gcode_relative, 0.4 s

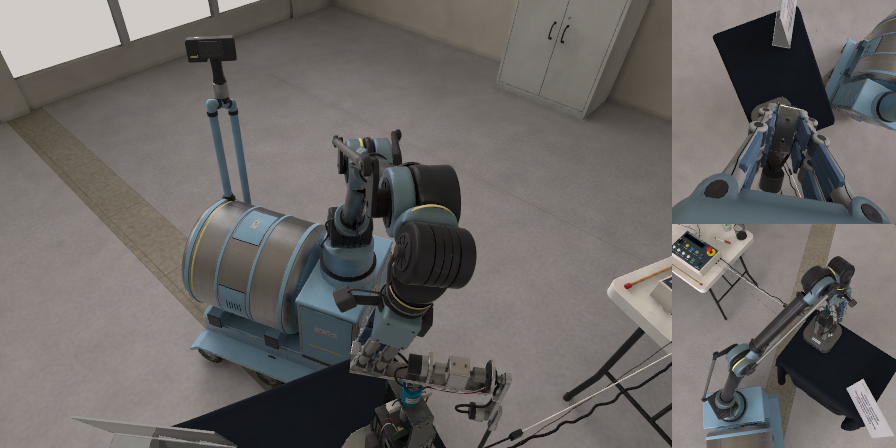R 534 -659 1224, -26 -5 -96, -20 98 0, 25. Camera 636 -1049 1888, -27 67 -69, 93 38 0

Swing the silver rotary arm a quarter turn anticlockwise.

G91 G1 X2.2 Y-7.6 Z-0.1 A-0.1 B-0.1 C6.2 S23.5
